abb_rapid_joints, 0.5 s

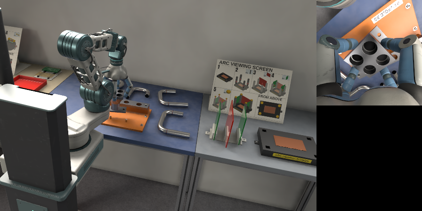R joints 14 -4 -36 145 -1 70 -23, 377 -65 1017, 1 1 -100, 97 25 1, 73, tips 0 -44 157, 46 0 157, 0 48 157, -46 0 157. Torso joints 593. Base. Camera -794 -527 1695, 85 18 -50, 25 -96 9
MoveAbsJ [14.2,-4.3,-36.2,145.3,-1.1,70.5,-23.4], vmax, fine, tool0;
g_MoveTo 73.1;
Set_thumb [0.0,-44.5,156.6];
Set_index [45.9,0.0,157.3];
Set_middle [0.0,47.7,157.1];
Set_ring [-46.2,0.0,157.3];
Set_torso [593.4];
Set_base [0.0,0.0,0.0];

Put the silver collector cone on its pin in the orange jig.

MoveAbsJ [30.8,-33.4,-33.7,146.3,0.4,67.0,-5.3], vmax, fine, tool0;
g_MoveTo 58.2;
Set_thumb [0.0,-17.6,147.1];
Set_index [5.0,0.0,139.7];
Set_middle [0.0,6.3,140.3];
Set_ring [-6.0,0.0,140.5];
